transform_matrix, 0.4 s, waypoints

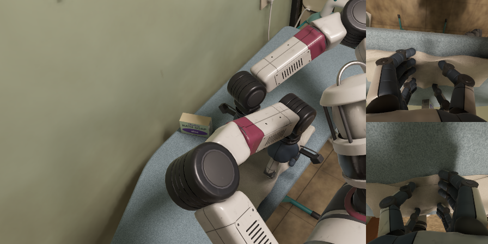R 549 -116 898, -4 -2 -100, 1 -100 2, 47, tips 0 -33 145, 23 32 147, 0 32 146, -23 32 147. L 454 -114 899, 10 -2 -99, 0 100 -2, 48, tips 0 34 145, 23 -32 147, 0 -32 146, -23 -32 146. Camera 191 434 1796, 49 -43 -76, -75 -65 -11
right matrix: 0.999 0.007 -0.043 0.549 0.006 -1.000 -0.017 -0.116 -0.044 0.017 -0.999 0.898; gripper: 0.047; thumb: 0.000 -0.033 0.145; index: 0.023 0.032 0.147; middle: 0.000 0.032 0.146; ring: -0.023 0.032 0.147
left matrix: -0.995 0.004 0.101 0.454 0.002 1.000 -0.022 -0.114 -0.102 -0.021 -0.995 0.899; gripper: 0.048; thumb: 0.000 0.034 0.145; index: 0.023 -0.032 0.147; middle: 0.000 -0.032 0.146; ring: -0.023 -0.032 0.146

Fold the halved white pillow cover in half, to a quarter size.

right matrix: 0.999 0.008 -0.046 0.549 0.007 -1.000 -0.016 -0.119 -0.046 0.016 -0.999 0.896; gripper: 0.033; thumb: 0.000 -0.024 0.143; index: 0.023 0.027 0.146; middle: 0.000 0.026 0.145; ring: -0.023 0.027 0.146
left matrix: -0.995 0.005 0.103 0.454 0.004 1.000 -0.018 -0.117 -0.103 -0.018 -0.995 0.897; gripper: 0.033; thumb: 0.000 0.023 0.143; index: 0.023 -0.026 0.146; middle: 0.000 -0.027 0.145; ring: -0.023 -0.027 0.145
